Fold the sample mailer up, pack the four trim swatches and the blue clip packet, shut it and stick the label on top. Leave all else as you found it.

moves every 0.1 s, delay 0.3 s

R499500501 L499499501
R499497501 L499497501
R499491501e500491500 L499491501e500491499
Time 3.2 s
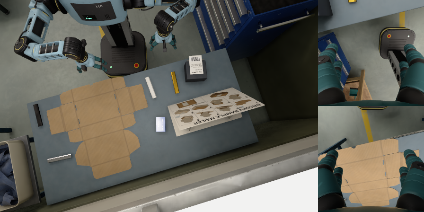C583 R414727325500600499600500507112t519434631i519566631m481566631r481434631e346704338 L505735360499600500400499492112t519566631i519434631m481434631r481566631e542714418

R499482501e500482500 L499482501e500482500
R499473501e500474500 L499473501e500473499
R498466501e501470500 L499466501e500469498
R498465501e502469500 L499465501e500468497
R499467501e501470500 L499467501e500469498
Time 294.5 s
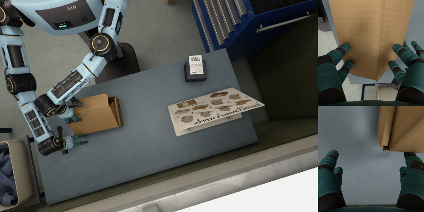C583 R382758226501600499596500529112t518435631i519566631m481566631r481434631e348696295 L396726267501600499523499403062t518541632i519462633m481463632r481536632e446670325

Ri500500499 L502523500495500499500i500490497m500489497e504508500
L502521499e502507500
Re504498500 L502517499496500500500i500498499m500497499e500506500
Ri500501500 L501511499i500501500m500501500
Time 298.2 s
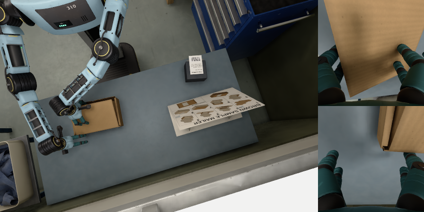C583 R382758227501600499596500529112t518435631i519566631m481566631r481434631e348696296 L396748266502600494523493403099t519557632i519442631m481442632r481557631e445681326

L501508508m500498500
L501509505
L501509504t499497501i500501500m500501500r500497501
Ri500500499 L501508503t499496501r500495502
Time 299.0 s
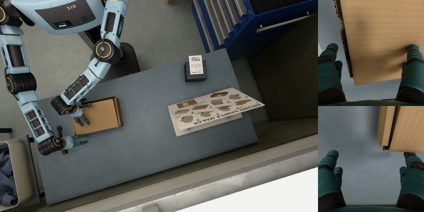C583 R382758226501600499596500529112t518435631i519566631m481566631r481434631e348696296 L396752270501600497523497403112t518572629i519434631m481434631r481571630e446683327

Lt500494502r500492503
Ri500500501 L501502503t500495502
Lr500492503
Lt500496502
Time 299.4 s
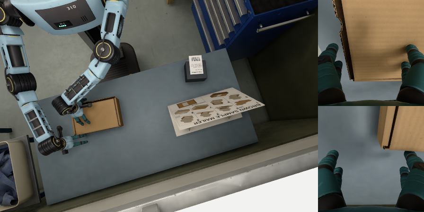C583 R382758227501600499596500529112t518435631i519566631m481566631r481434631e348696296 L396753270501600497523497403112t518568629i519434631m481434631r481569630e446683327

hold
R500495499t500502500i500496501m500496501r500503501 L501499503r500493503
R500486495t500505502i500491503m500491503r500509503 L501496503
R499473493t500510500i500490500m500489500r500510500 L505484505t500495502i500505502m500505502r500492503
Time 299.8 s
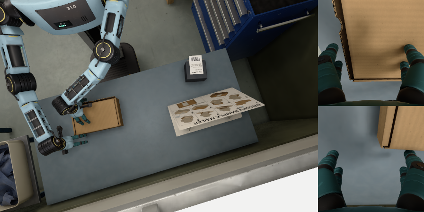C583 R382758227501600499596500529112t518435631i519566631m481566631r481434631e348696296 L396753270501600497523497403112t518566631i519434631m481434631r481567631e445683327

R497458497t500501501i500498501m500498501r500502501 L511465507t500489503i500517504m500517504r500483504e522480494
R491452508t500503500i500495501m500495501r500505501 L524457512500501500500t500480503i500532505m500532505r500470504
R485454523t500505498i500496498m500496498r500504498 L540462519498501500500t500470502i500547501m500547501r500455500
R481463531t500508498i500493498m500493498r500507498 L553476526496501499500t500505497i500493496m500493496r500508496
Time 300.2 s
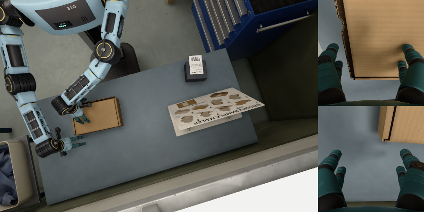C583 R382751224501600499596499529100t518442633i519558633m481557633r481442633e349692294 L397749270501600498523498403106t518561633i519438633m481438633r481559634e449681326

R482474532t500508499i500495498m500494498r500506498 L561488529496501499500t500511496i500483495m500483495r500518495
R487484524t500511500i500492499m500492499r500509499 L564496530496501499500t500513497i500483496m500483496r500518496e571491517
R492492515t500505500i500490499m500491499r500510499 L565500529496501499500t500495498i500499496m500499496r500501496e568491523
Rt500504500i500496500m500496500r500504500 L565501529496502499500t500495500i500505500m500506500r500495500
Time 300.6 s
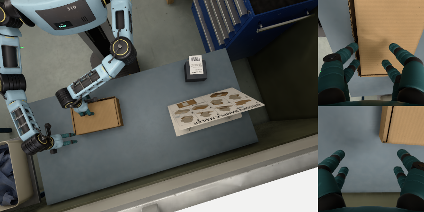C583 R376738231501600498596500529089t518448631i519553632m481552632r481447632e335695296 L411739277502600493522493403079t518551633i519455635m481455634r481544635e471674326

Rt500503500i500496500m500496500r500504500 L565503530496502499500t500498499i500499499m500500499r500501499
Rt500502500i500498500m500497500r500503500 L564501529496501499500t500499500i500501500m500502500r500499500
Rt500505500i500492500m500491500r500509500 L565502529496501498500t500491500i500513499m500514499r500487499
Rt500501500i500498500m500498500r500503500 L565501529495501498500t500496500i500502499m500503499r500498499
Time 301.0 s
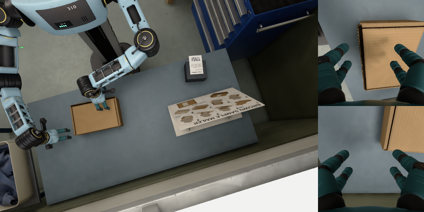C583 R374736235501600499596500529076t518454631i519546631m481546631r481454631e331697297 L432739286502599487520487403080t518549632i519453632m481453632r481547632e494672335

Rt500505500i500492500m500492500r500508500 L565502529495501498500t500496499i500503499m500502499r500498499e546496553
Rt500499500i500501500m500502500r500497500 L564502529495501498500t500496500i500501500m500500499r500499500
L564501528496501499500i500503500m500502500r500497500
Rm500504500 L564501529496501499500t500495500i500505500m500505500r500495500
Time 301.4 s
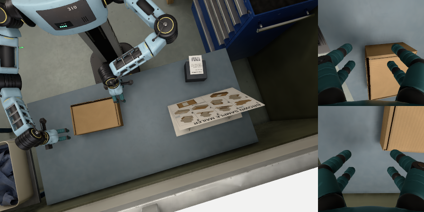C583 R374736235501600499596500529068t518458631i519541631m481541631r481460631e331697297 L454740295503598481519481404070t518544631i519458631m481459631r481543631e511671351

L563501530495501498500t500495500i500505500m500505501r500496500
L561502532494501498500t500495500i500505500m500505501r500495500
Ri500501500 L559502534492502498500t500495500i500505500m500505500r500495500
L557502536491502498500t500495500i500505500m500505500r500495500
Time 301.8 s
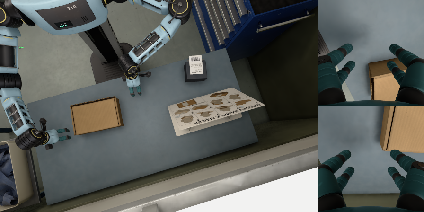C583 R375736235501600499596500529069t518457631i519542631m481542631r481458631e331696297 L475740304504597475517475405061t518539631i519461631m481462631r481539631e523671373

L555502540490502498500t500495500i500505500m500505500r500495500
L554502544488502498500t500495500i500505500m500505500r500495500
L552503547487502498500t500495500i500505500m500505500r500495500
L550504550485502498500t500495500i500505500m500505500r500495500e462499590
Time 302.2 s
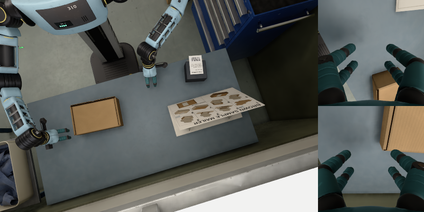C583 R375736235501600499596500529070t518457631i519543631m481543631r481457631e331696297 L494741316505594465515465407050t518533631i519467631m481467631r481534631e525673401

L547505553484502498500t500496500i500505500m500504500r500495500
L540504549484501498500t500495500i500506500m500505500r500494500e455484565
L532502541487500498500t500496499i500505499m500506499r500495499e468465538
L525501532489500498500t500490497i500515496m500516496r500485496e486441507
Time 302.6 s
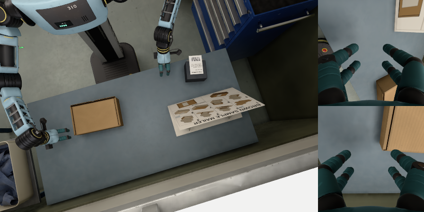C583 R375736235501600499596500529070t518457631i519543631m481543631r481457631e331696297 L511742331505587451511450414039t518527631i519472631m481472631r481529631e514672431

L521501526491501498500t500499500i500501500m500501500r500498500e499425481
L519501523492501498500t500500501i500501501m500500501r500499501e506421460
L523504528489501498500e509432449
L531506538485502498500t500499501i500499501m500499501r500500501e507460461
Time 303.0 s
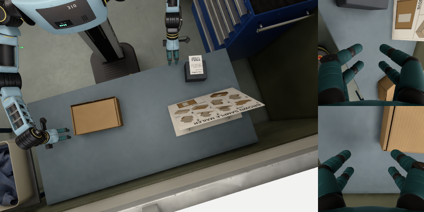C583 R375736235501600499596500529070t518457631i519543631m481543631r481457631e332696297 L521743343507579439510438422022t518520630i519482630m481482630r481519630e506656439

L535508543480503498500
L536510543478503499500i500501500
L533513536477502499500
L530516527477501499500
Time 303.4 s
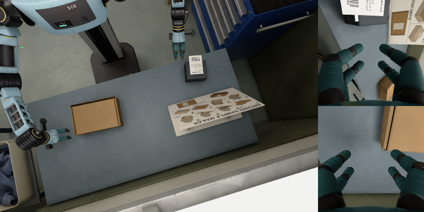C583 R375736235501600499596500529070t518457631i519543631m481543631r481457631e331696297 L531744353508568427507427432027t518521631i519479631m481479631r481521631e509639426

L526517519477500498500
L524517515476499498500m500501500
L524517513476499498500
L524516511476499498500
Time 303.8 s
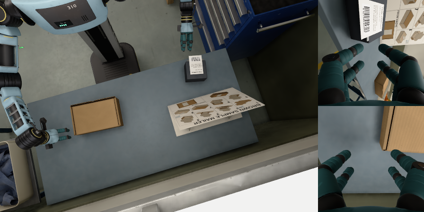C583 R375736235501600499596500529070t518457631i519543631m481543631r481457631e331696297 L542749363506547412504412454025t518521632i519479631m481479631r481521631e514651425

L524517509477499497500
L522517506477499497500
L516515497479500498500
L509512488483500498500e499550475
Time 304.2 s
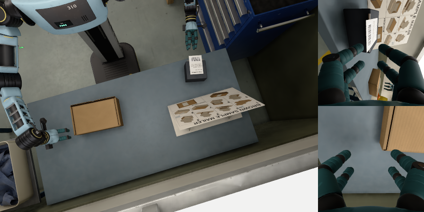C583 R375736235501600499596500529070t518457631i519543631m481543631r481457631e331696297 L550754367507521403503402479025t518521632i519479631m481480631r481521631e521669418

L503508486489499499500
L500504491
hold
L499500499499499500500
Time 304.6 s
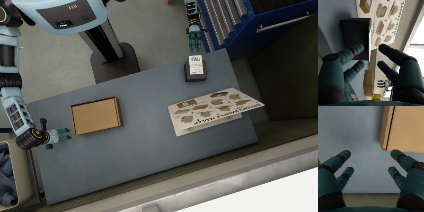C583 R375736235500600499596500529070t518457631i519543631m481543631r481457631e331696297 L555758365506501400500400499025t518521632i519479631m481480631r481521631e522687409

hold
hold
hold
hold
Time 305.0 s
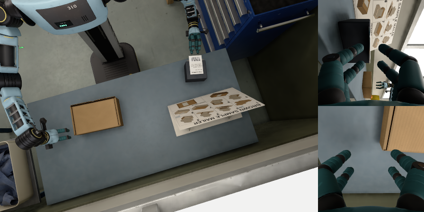C583 R375736235501600499596500529070t518457631i519543631m481543631r481457631e331696297 L555758364508499400500400501025t518521632i519479631m481480631r481521631e522688408

hold
R498500500 L498499501
R498501499
hold
R498500500 L498499500
hold
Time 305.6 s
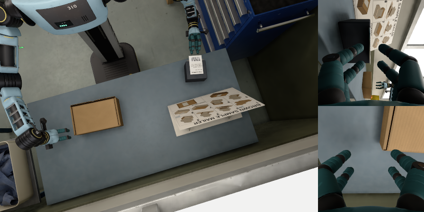C583 R375736235501600499596500529070t518457631i519543631m481543631r481457631e331696296 L554758364508499400501400501025t518521632i519479631m481480631r481521631e522688408

hold
hold
L499499494t500498499i500502499m500502499r500498499
L499498487t500494498i500508497m500509497r500491497
L499498479t500495500i500505500m500504500r500495500
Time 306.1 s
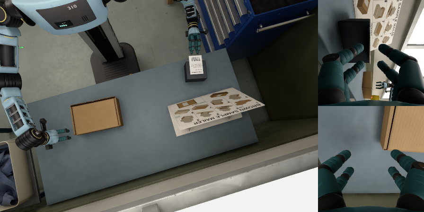C583 R374736235501600499596500529070t518457631i519543631m481543631r481457631e331696296 L554758364508499400501400501025t518521632i519479631m481480631r481521631e522688408

L499498476t500493498i500510497m500510497r500490497
L499499478t500498501i500501501m500501501r500499501
L499499483t500494498i500509497m500509497r500491497
Lt500487494i500519491m500519491r500481491
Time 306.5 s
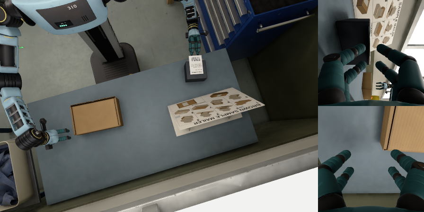C583 R374736235500600499596500529070t518457631i519543631m481543631r481457631e331696296 L554758359508499400500400501015t518516631i519485630m481485630r481515630e522687408

L499499496t500498499i500504499m500503499r500496499
Lt500505502i500493503m500493503r500507503
Lt500508504i500489505m500490504r500509504
Lm500489505r500508504
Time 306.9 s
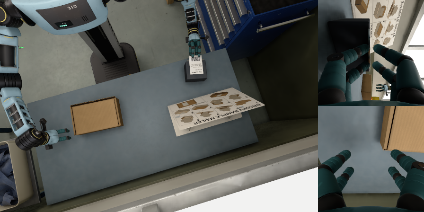C583 R374736234500600499596500529070t518457631i519543631m481543631r481457631e331696296 L554758354508499400500400501000t518508628i519495627m481494627r481506628e522687407

Lt500502501i500497501m500490504r500503501
L499500498t500499500m500490504
L499502496m500489504
L499502495t500494500i500505500m500495502r500494500
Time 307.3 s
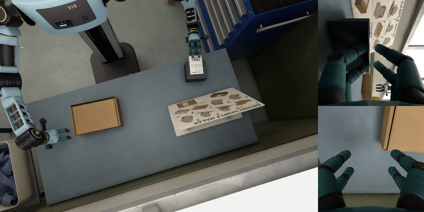C583 R374736235501600499596500529070t518457631i519543631m481543631r481457631e332696296 L554758354508499400500400501013t518515631i519485631m481490629r481514631e522687407

Lm500497501r500495500
Lt500494500r500495500
Lt500494500i500505500r500495500
Lt500495500i500505500r500495500
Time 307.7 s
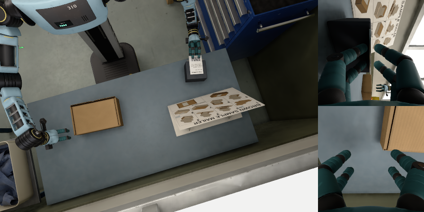C583 R374736234500600499596500529070t518457631i519543631m481543631r481457631e332696296 L554759352508499400501400501006t518511631i519488631m481484632r481511631e522687407

Lt500499500i500505500r500495500
Lt500496498i500504498m500505498r500496498
Lt500491495i500512494m500513495r500488494
Lt500485492i500520488m500521490r500481488
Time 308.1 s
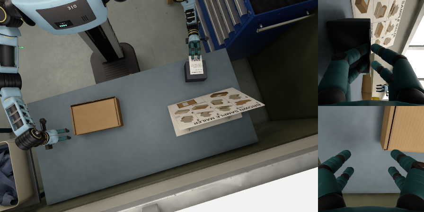C583 R374736235501600499596500529070t518457631i519543631m481543631r481457631e331696296 L554758352508499400500400501000t518507632i519492632m481486631r481507632e522687407

Lt500485492i500522488m500519491r500479488
Li500520488m500514492
Lm500513493r500481489
hold
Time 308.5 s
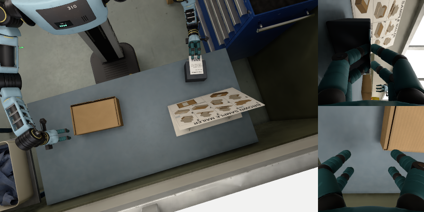C583 R374736234501600499596500529070t518457631i519543631m481543631r481457631e331696296 L554758352508499400501400502000t518505631i519494630m481494628r481505630e522687407

L499499503
L499498504
L499496505
L499493507
L499489508
L498485509
L498482507m500515492
